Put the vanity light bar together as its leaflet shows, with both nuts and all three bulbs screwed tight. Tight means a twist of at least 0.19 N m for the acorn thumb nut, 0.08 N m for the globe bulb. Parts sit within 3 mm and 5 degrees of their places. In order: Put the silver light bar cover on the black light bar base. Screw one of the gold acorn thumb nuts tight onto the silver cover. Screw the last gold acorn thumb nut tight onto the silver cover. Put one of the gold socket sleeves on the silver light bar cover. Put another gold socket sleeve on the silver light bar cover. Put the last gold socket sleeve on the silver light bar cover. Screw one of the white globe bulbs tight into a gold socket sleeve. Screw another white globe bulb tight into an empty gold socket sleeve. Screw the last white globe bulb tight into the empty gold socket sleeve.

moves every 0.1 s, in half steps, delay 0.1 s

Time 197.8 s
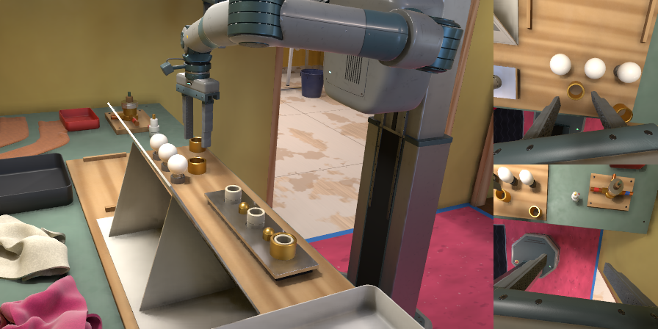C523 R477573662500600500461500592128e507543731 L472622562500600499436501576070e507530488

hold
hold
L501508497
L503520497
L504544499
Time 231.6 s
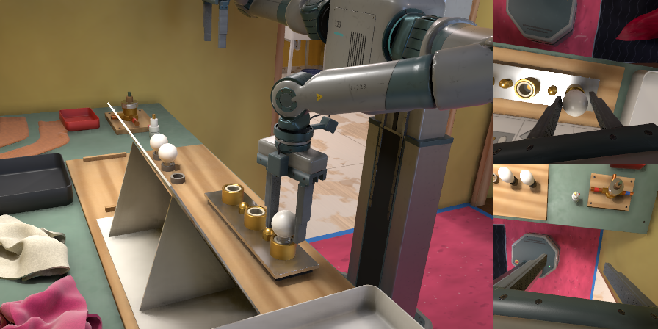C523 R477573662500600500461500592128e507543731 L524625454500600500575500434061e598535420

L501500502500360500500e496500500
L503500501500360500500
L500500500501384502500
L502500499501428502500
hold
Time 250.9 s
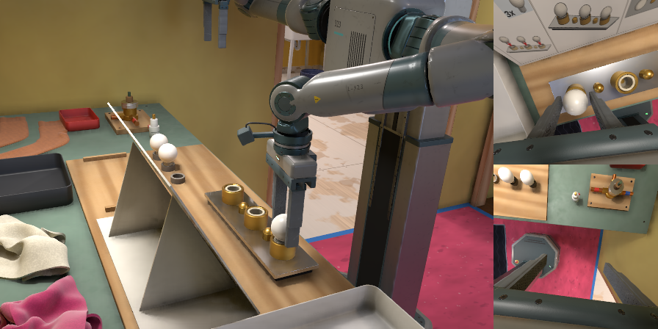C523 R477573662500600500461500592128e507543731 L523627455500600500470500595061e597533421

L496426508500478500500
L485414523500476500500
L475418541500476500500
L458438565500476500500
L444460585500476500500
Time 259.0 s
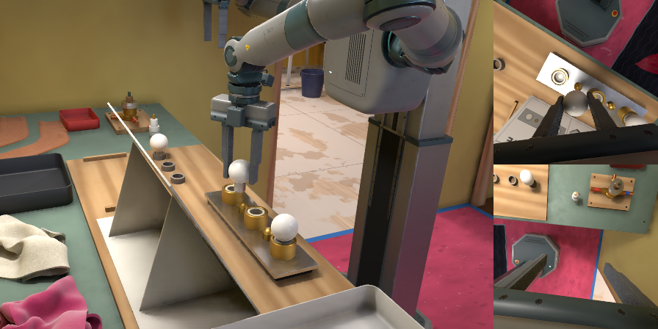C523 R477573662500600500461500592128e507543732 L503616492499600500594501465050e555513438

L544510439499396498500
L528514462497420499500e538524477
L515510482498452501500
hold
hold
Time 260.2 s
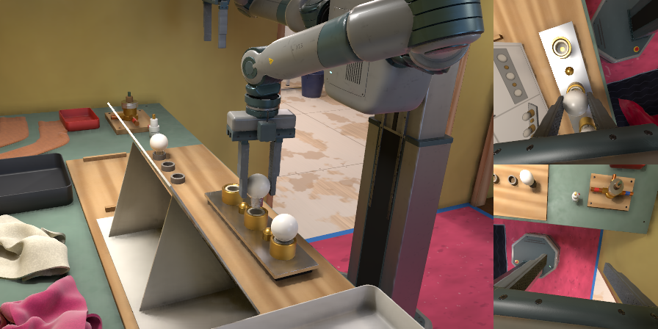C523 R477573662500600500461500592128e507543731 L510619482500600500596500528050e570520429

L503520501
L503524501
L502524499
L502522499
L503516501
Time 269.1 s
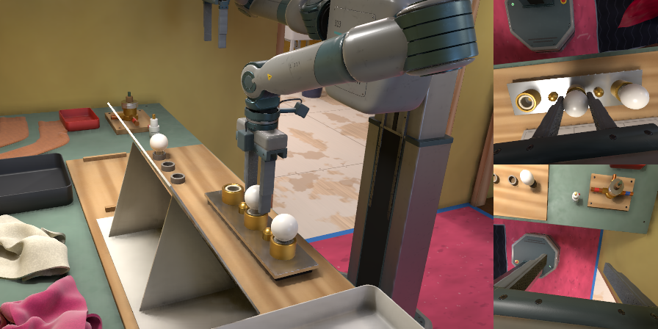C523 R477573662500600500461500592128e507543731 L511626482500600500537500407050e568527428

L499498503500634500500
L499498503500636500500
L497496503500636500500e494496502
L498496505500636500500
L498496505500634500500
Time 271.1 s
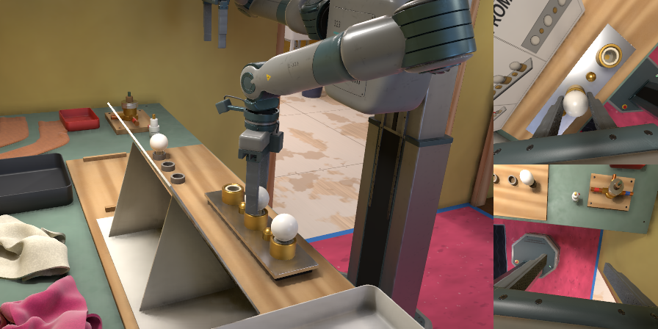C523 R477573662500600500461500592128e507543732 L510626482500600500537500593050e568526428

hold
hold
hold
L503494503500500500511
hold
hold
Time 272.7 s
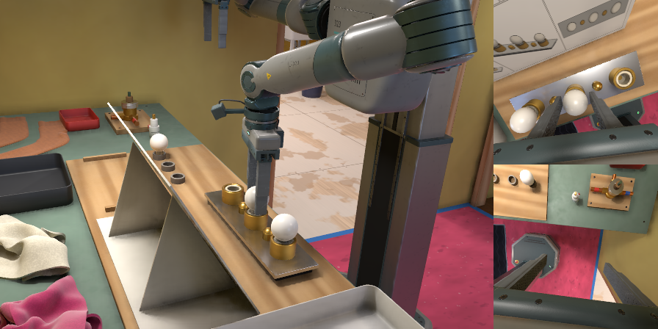C523 R477573662500600500461500592128e507543731 L510626482500600500468500595061e568526428

L502496499500360500500e498500501
L502496499500358500500
L502498499500358500500e498498501
L503498501500360500500
L503500501500360500500
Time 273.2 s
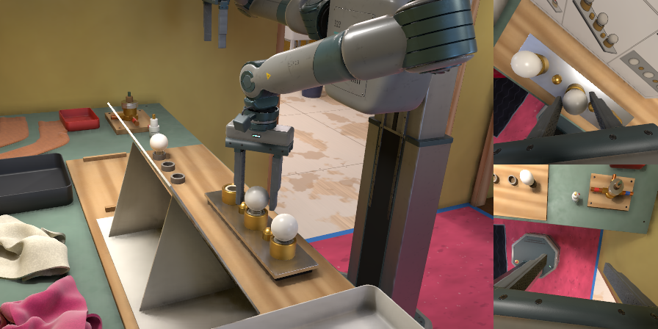C523 R477573662500600500461500592128e507543731 L510625482500600500402500520061e568527428

L504500500498360501500e496498501
L504500499500358500500
L502498499500360500500
L502498499500360500500e498502501
L502498499500360500500
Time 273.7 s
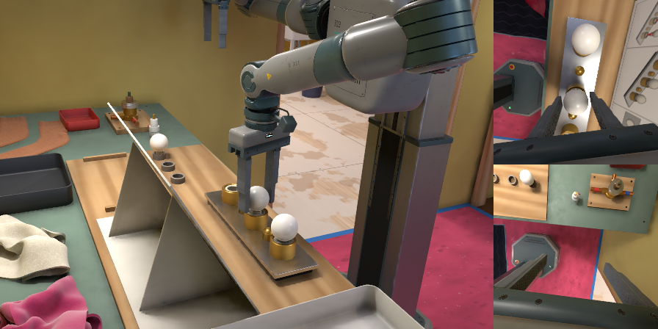C523 R477573662500600500461500592128e507543731 L511626482500600500433500426061e568527428

L502498499500358500500e498498501
L504500499500358500500
L504500499500360500500
L504500499500360500500e498502501
L503498501500360500500
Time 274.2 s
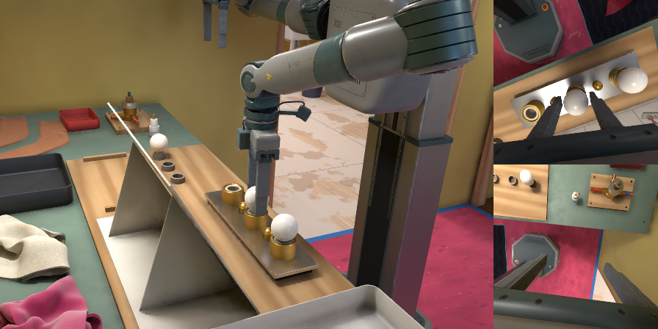C523 R477573662500600500461500592128e507543731 L511626482500600500530500405061e569527428

L503498501500358500500
L501498502500358500500e496500501
L502500499500366500500
L502500499500406500500
hold
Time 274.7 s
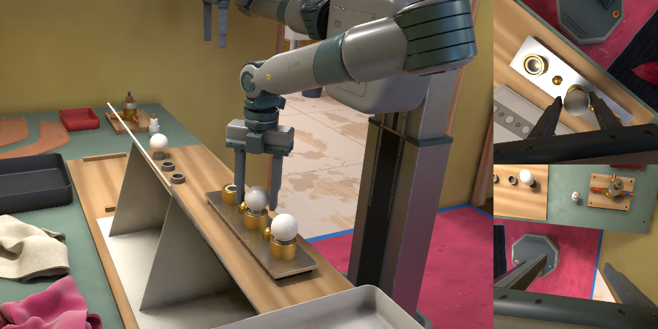C523 R477573662500600500461500592128e507543731 L510626482500600500597500478061e568527428

hold
L502500499500496500487
hold
hold
hold
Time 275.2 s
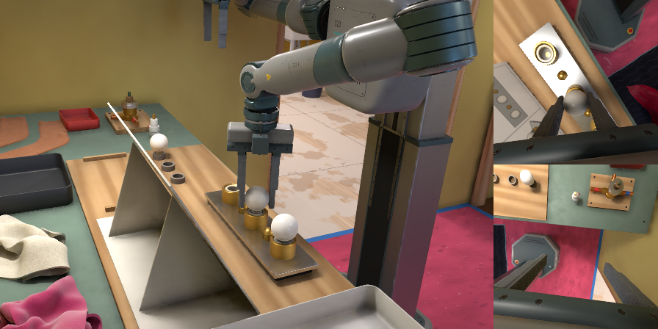C523 R477573662500600500461500592128e507543731 L510626482500600500600500499050e568528428

L502500499500504500497
L502502499500518500500
L502504499500538500500
L502506499501574502500e498502501
L502506499501606502500
L501506502500630500500
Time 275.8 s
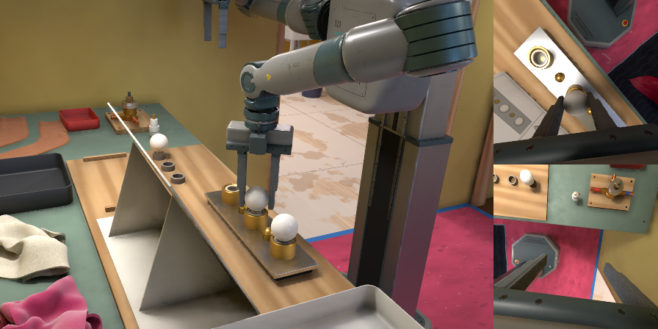C523 R477573662500600500461500592128e507543731 L511626482500600500598500480050e568528428

L501506502500640500500e492498503
L503506501500642500500
L503506501500642500500
L503506501500642500500e496500501
L503506501502642499500
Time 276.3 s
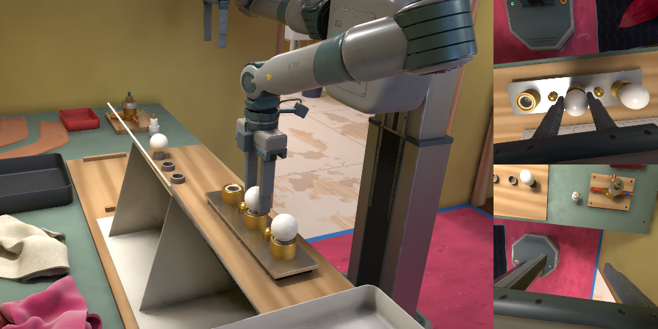C523 R477573662500600500461500592128e507543731 L511626482500600500537499407050e568527428

L501506504502642499500
L501506504502642499500e494500502
L501504504500644500500
L501504504502644499500
L501504504502644499500e496500501
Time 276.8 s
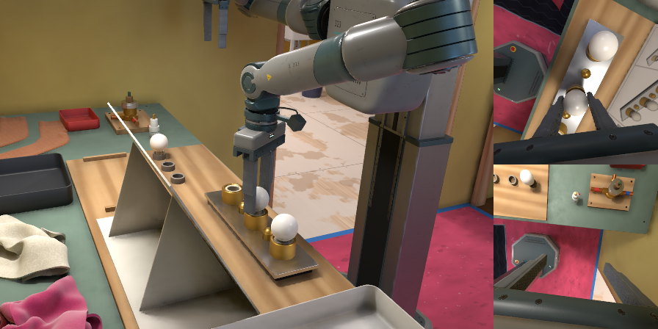C523 R477573662500600500461500592128e507543731 L511626482500600499438500421050e568527428

L501504504502642499500
L501504504502642499500e494496502
L501504504502642499500
L501504504502642499500
L501502504500642500500e494500502
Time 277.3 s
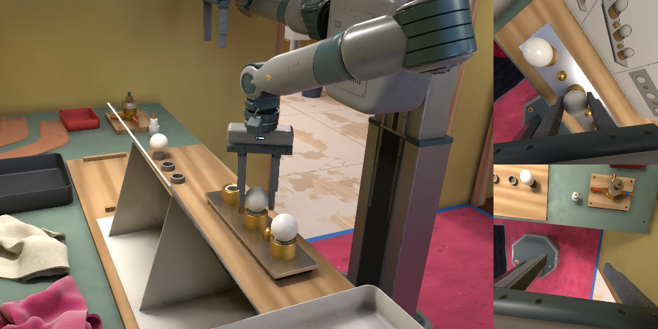C523 R477573662500600500461500592128e507543731 L510626481500600500401500514050e568526428

L503502503500642500500
L503502503500644500500e496496501
L505500502502644499500
L505500502502642499500e495496504
L505500502500642500500
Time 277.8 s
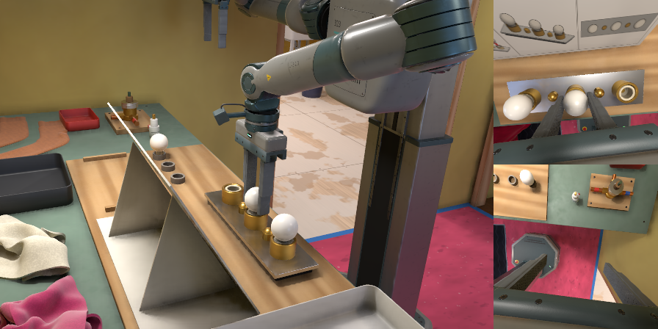C523 R477573662500600500461500592128e507543732 L510626482500600500463500593050e568526428

L505500502500634500500
L505500502500596500500
hold
L505500502499518498500
hold
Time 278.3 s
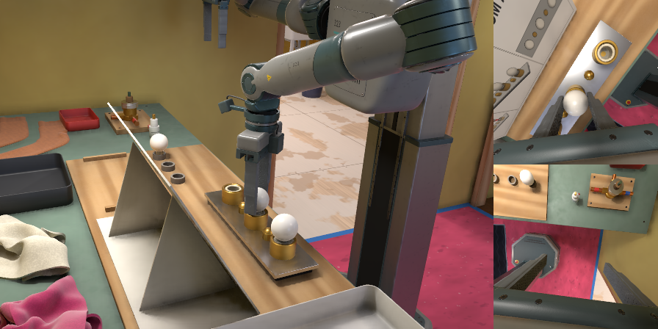C523 R477573662500600500461500592128e507543732 L510627482499600500542500591050e568526428

hold
hold
L504500500500500500511
hold
L504498500
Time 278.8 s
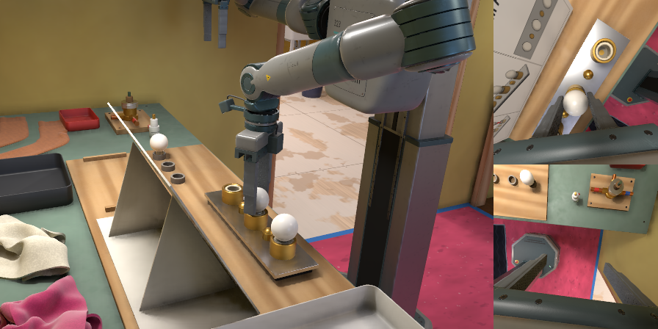C523 R477573662500600500461500592128e507543732 L510627482500600500544500590061e568526428

hold
L502498499500476500500
L500498500500436500500e496496501
L502498499500398500500
L502498499500378500500
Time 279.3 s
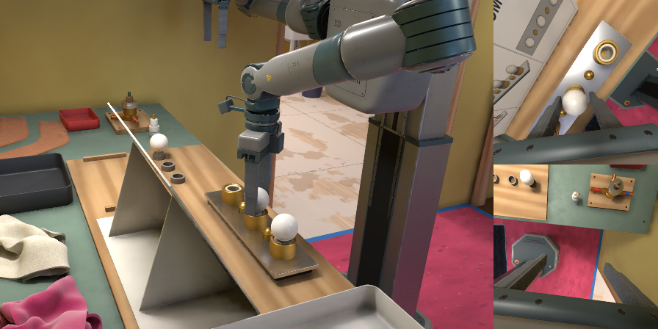C523 R477573662500600500461500592128e507543731 L511627482500600500532500595061e568526428

L502500499500372500500e498498501
L501500497501372502500
L501500497501370502500
L502498499500370500500
L503498501500370500500e496498501
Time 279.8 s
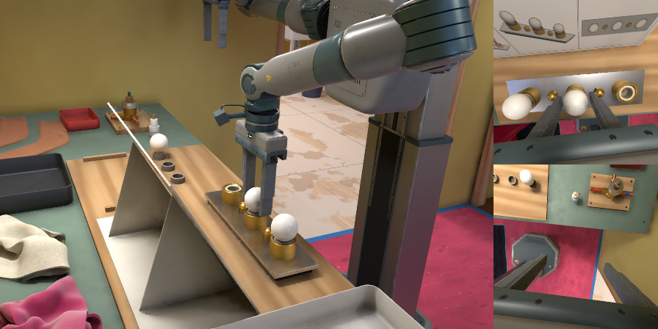C523 R477573662500600500461500592128e507543731 L510627482500600500444500583061e568526428

L500498500500370500500
L500498500500370500500
L503498501500370500500
L504498500500370500500e498500501
L504500500500370500500
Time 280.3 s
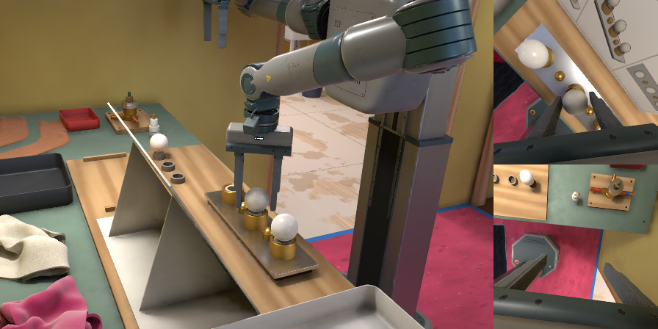C523 R477573662500600500461500592128e507543731 L510626482500600500400500501061e568527428

L502498499500370500500
L502498499500372500500e496500501
L501498497500372500500
L501500497500370500500
L502500499500370500500e496502501
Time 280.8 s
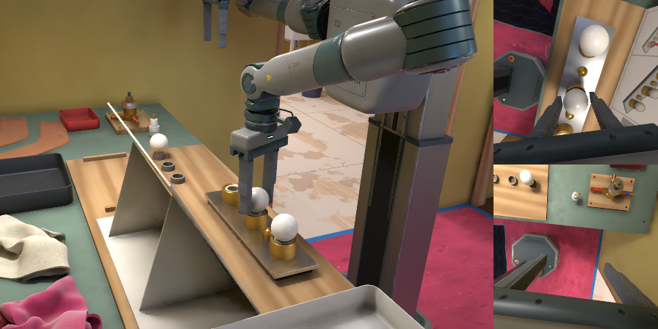C523 R477573662500600500461500592128e507543731 L510626482500600500442500419061e568527428

L504500499500370500500
L503498501500370500500
L504498500500370500500e498500501
L502498499500370500500
L502498499500370500500
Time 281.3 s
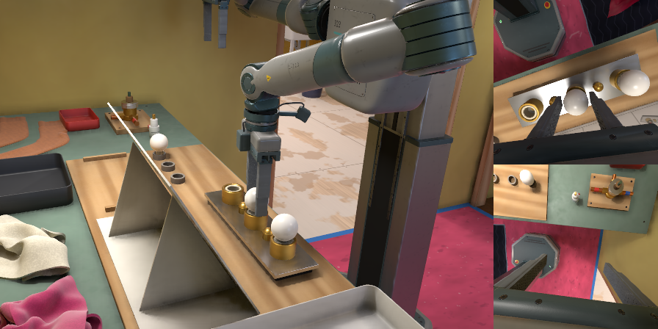C523 R477573662500600500461500592128e507543731 L510626482500600500534500406061e568527428

L502498499501394502500e500502500
L502500499501434502500
hold
hold
L502498499500500500487
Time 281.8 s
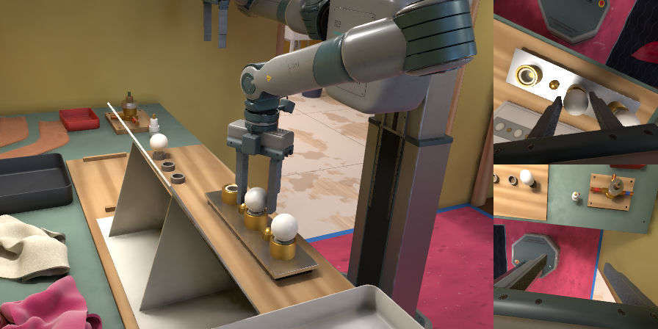C523 R477573662500600500461500592128e507543731 L510626482500600500585500447061e568527428

hold
hold
L502498499500500500500
L502500499500508500500
L503502501500524500497
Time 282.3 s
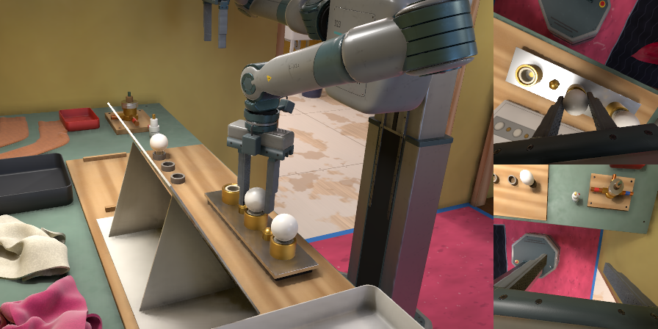C523 R477573662500600500461500592128e507543731 L510627482500600500585500447050e568527428

L503504501500554500500
L503504501500590500500e494500502
L503504501500616500500
L503506501500630500500
L503506501500634500500e496500501
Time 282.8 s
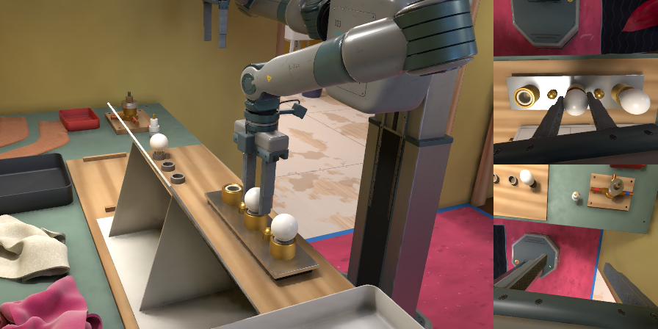C523 R477573662500600500461500592128e507543731 L510627482500600500546500411050e568527428

L503504501500636500500
L502504499499636498500
L502504499499636498500e492498503
L502504499500636500500
L500504500500636500500
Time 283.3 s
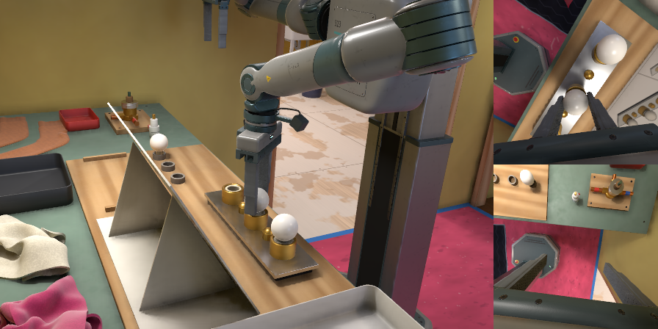C523 R477573662500600500461500592128e507543731 L510627482500600500450500413050e568527428

L500502500500636500500e494498502
L500502500500636500500
L500502500500636500500e493492505
L502500499500638500500
L502500499500638500500
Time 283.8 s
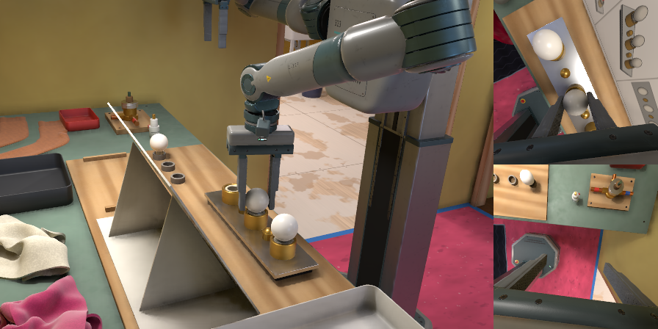C523 R477573662500600500461500592128e507543731 L510627482500600500400500495050e568526428

L501500497500636500500e498500501
L501500497500636500500
L500500500500636500500
L503500501500630500500e496498501
L503500503500618500500
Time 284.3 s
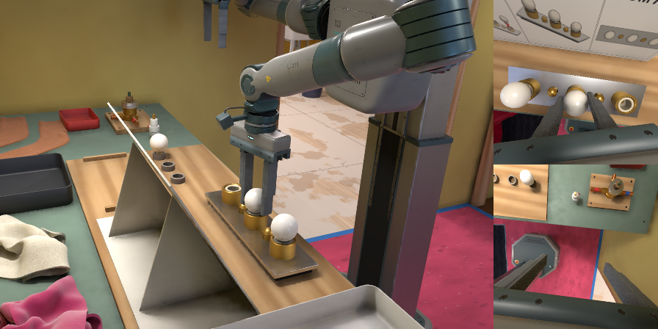C523 R477573662500600500461500592128e507543731 L510627482500600500441500581052e568526428

L503500503500600500497
L503500501500582500505
L503500501500560500500
hold
L503500501500518500500
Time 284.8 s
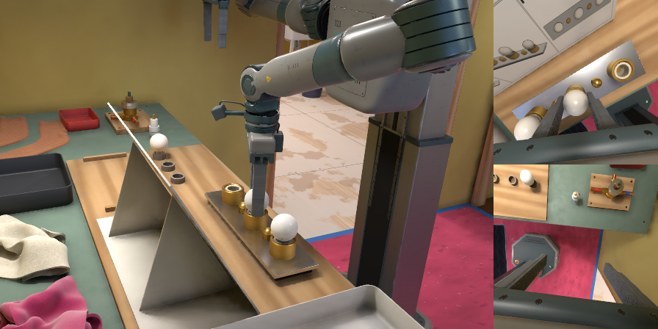C523 R477573662500600500461500592128e507543731 L510627482500600500499500600051e568526428

hold
hold
hold
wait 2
L500498500500502500514
L500498500500502500511
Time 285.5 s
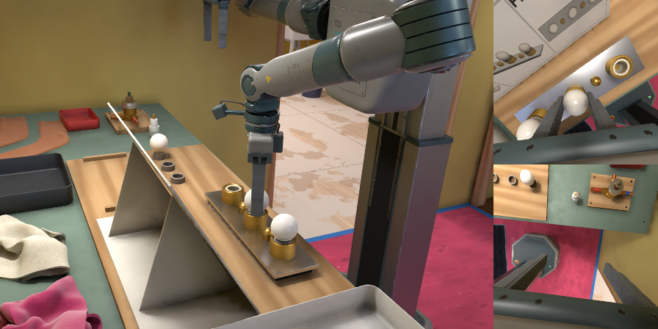C523 R477573662500600500461500592128e507543731 L511627482500600499503501600050e567526428

hold
hold
L504494500501498502500
L503484501501490502500e504486500
L503464501500482500500
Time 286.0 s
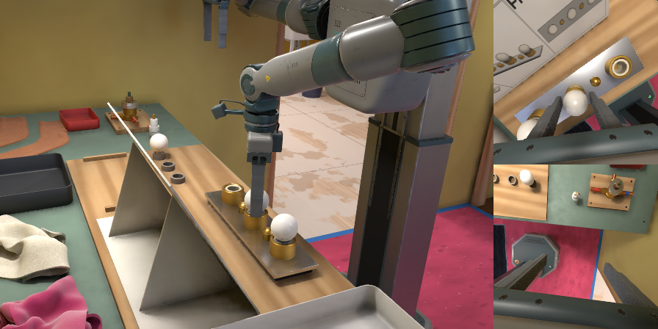C523 R477573662500600500461500592128e507543732 L510627482500600500503500600061e567526429

L501438504500476500500
L495420517500472500500
L485412535500472500500
L467422559500472500500e449446536
L447442582500472500500e417452552
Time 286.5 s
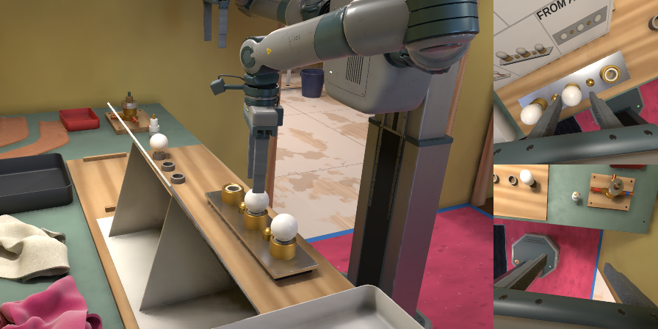C523 R477573662500600500461500592128e507543731 L509613486500600500485500599061e568519430

L432464600500470500500e393460568
L426482611502470499500e382474578
L425494613502470499500e382482584
L426498611500472500500e388488589
L428500610500472500500e394492593
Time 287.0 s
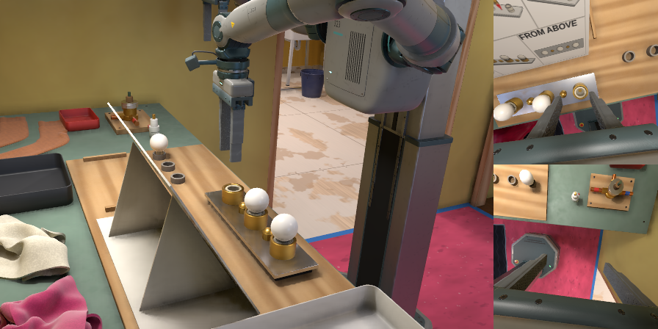C523 R477573662500600500461500592128e507543731 L494607507501600500463500593061e547511444

L429500614501472502500e399498597
L427500619501472502509e403500602
L426500621501472502500e408504609
L424500622501470502500e414508613
L422502618501470502500e421514615
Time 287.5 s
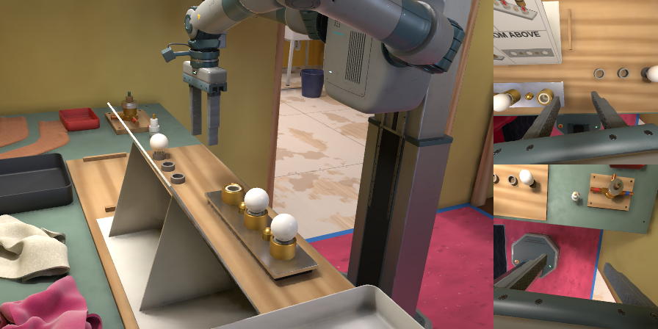C523 R477573662500600500461500592128e507543731 L477607532501600499445501583070e525509465

L421502615501470502500e430516616
L420500611501472502500e437518617
L422500612501472504500e442522620
L425502615501472504500e448526624
L428508616501472502500e454534628
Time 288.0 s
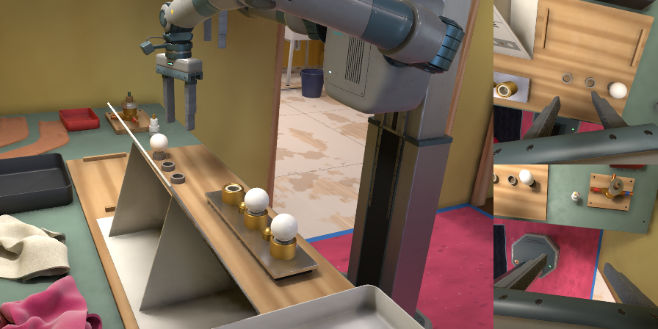C523 R477573662500600500461500592128e507543731 L460608557501600499428501569070e510512491

L427514613501472502500e457546631
L433526602501472502500e465552624
L445540582501470504500
L464546558501472504500
L480542531500474504500
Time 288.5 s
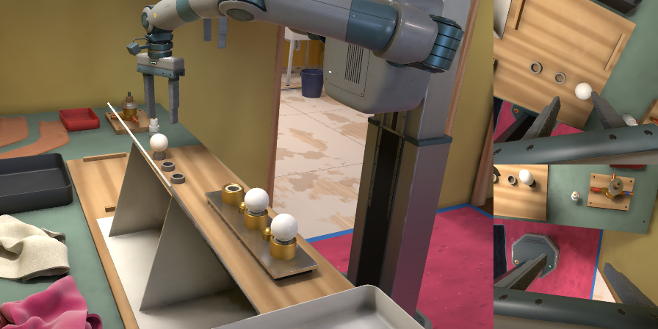C523 R477573662500600500461500592128e507543731 L446613579501600500415501552070e501521517

L490530512499482503500
hold
hold
hold
hold
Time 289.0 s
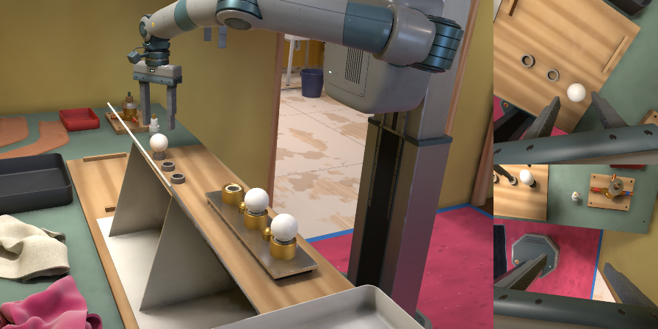C523 R477573662500600500461500592128e506543731 L443618582500600500410500543070e500526523

L502506499
L503518501
L501540502
L501558502e495540515
L503566501
L503562501
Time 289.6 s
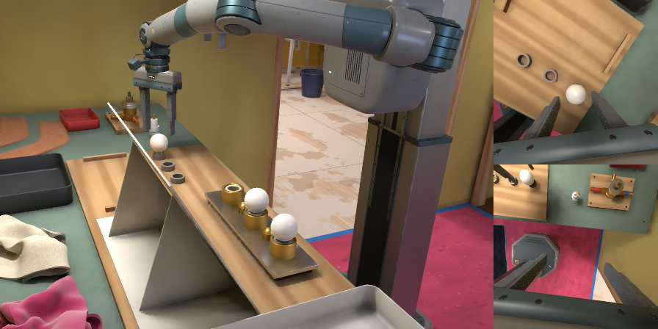C523 R477573662500600500461500592128e507543731 L443624583500600499410501543070e499530524

L504548499e496554500
L504534499
L503518497
hold
hold
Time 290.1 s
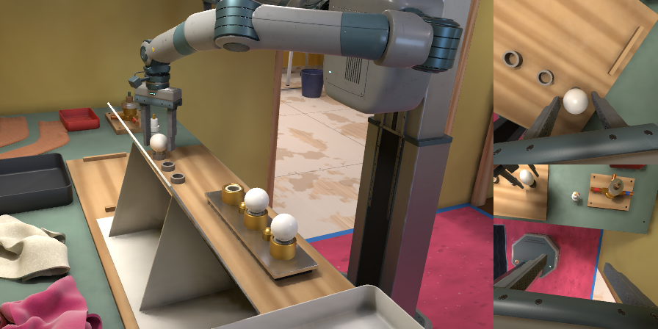C523 R477573662500600500461500592128e507543731 L443634583500600500410500543070e498539524

L502498499500500500478
hold
hold
hold
hold
L502490499501500502497
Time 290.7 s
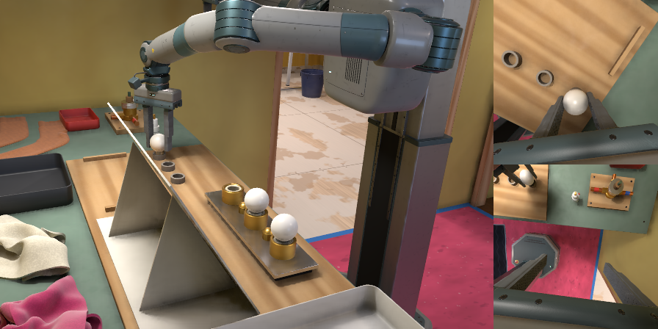C523 R477573662500600500461500592128e507543731 L443635583500600500410501543051e498539524

L502480499
L499464498
L502452499
L499440498
L499436498
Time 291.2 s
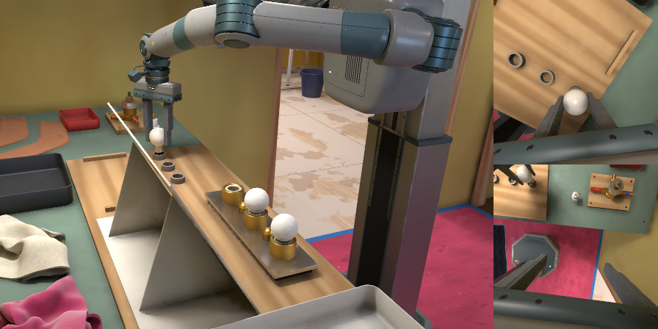C523 R477573662500600500461500592128e507543731 L443629583500600500410500543050e499537523

L499444498
L501458497
hold
L504488499
hold
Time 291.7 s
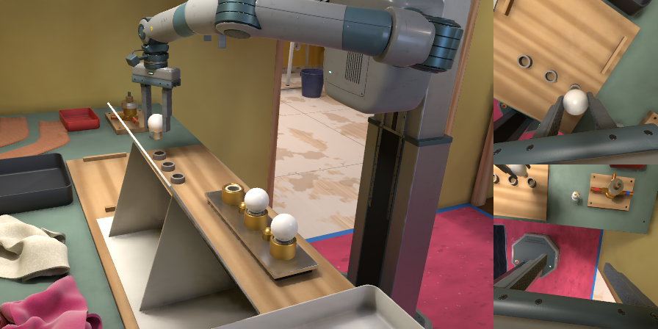C523 R477573662500600500461500592128e507543731 L442620582500600500410500543050e499531522

hold
hold
L509496490500476500500e500494500
L516494479500450500500e504480488
L531494457500418500500e508466463
L545494438500394500500e514456439
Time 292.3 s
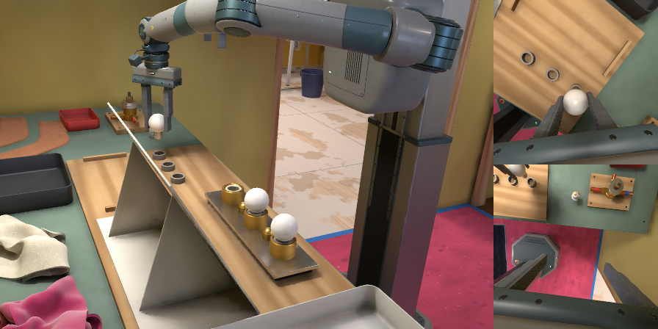C523 R477573662500600500461500592128e507543731 L443620581500600500405500533050e500529521

L561494418500378500500e522442421
L574494406502372499500e528434415
L580492400502368499500e536428414
L583492397501366497500e541426421
L584492394499364498500
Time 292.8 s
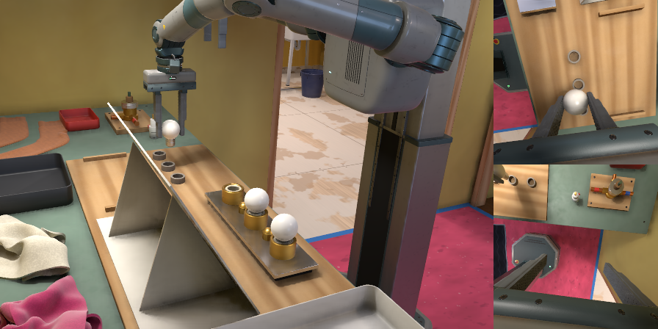C523 R477573662500600500461500592128e507543731 L455619565499600500414499450050e505516505

L587490391499362498500
L589490388499362498500e557422436
L588488386502362499500e561420445
L588488386501364497500e564420455
L589490388499364498500e563424464
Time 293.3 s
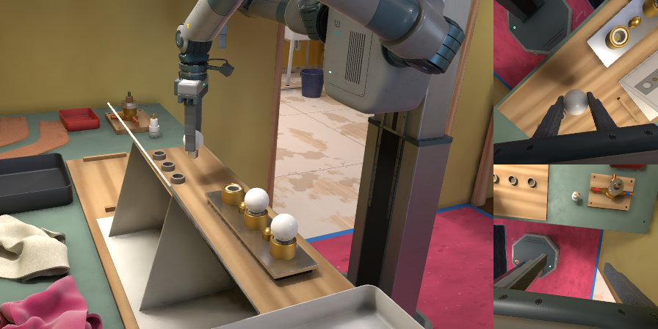C523 R477573662500600500461500592128e507543731 L473618542499600500497500400050e517498490

L587492389499364498500e562428473
L586494391499364498500e560436473
L578498401500366500500e555462454
L569502415500370500500e551494430
L550508434500386500500e538516424
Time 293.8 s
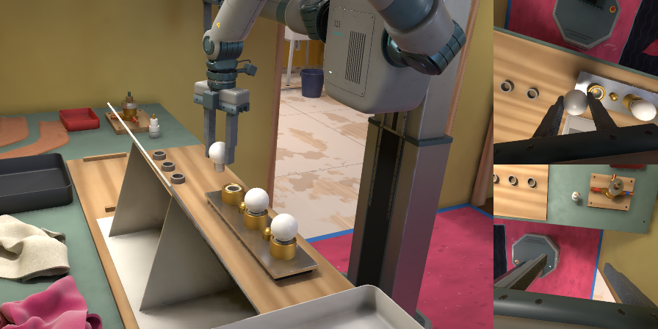C523 R477573662500600500461500592128e507543731 L491616519500600500583500444050e531483482

L534512453499404498500e522526439
L518512474499434498500e508522463
L508506488
hold
hold
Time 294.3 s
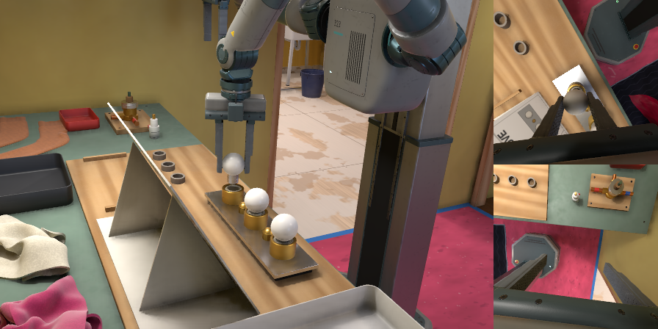C523 R477573662500600500461500592128e507543731 L497618509500600500600500505050e536486471

hold
hold
L503502497500484500500e497506497
L504506499500470500500e496510495
L504512499500472500500
